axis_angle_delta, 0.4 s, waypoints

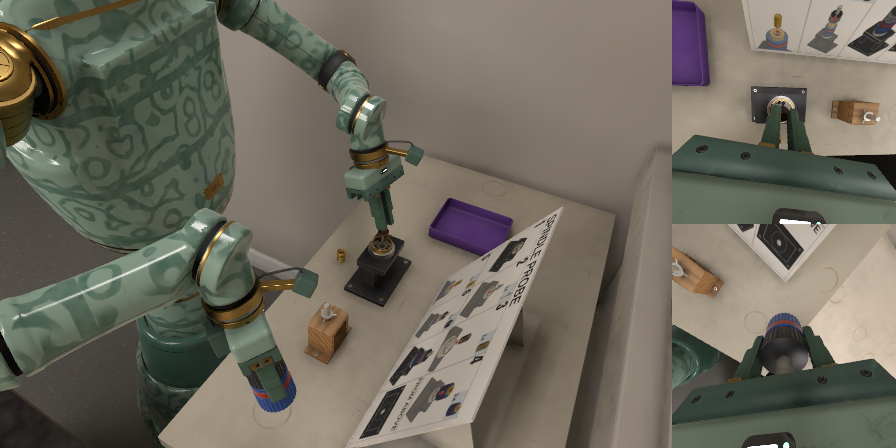R 394 -285 190, 25 -3 -97, 67 -72 20, 52. L 441 100 156, 31 -12 -94, -35 -94 1, 11. Base. Camera 587 -573 755, -25 70 -67, 94 35 1

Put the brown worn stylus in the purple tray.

right position: 0.0 0.0 0.1; rotation: 0.49 0.32 0.81 0.1; gripper: 4.1
left position: 0.1 0.1 5.8; rotation: 0.14 0.95 0.29 0.1; gripper: 0.7
base: 0.0 0.0 0.0
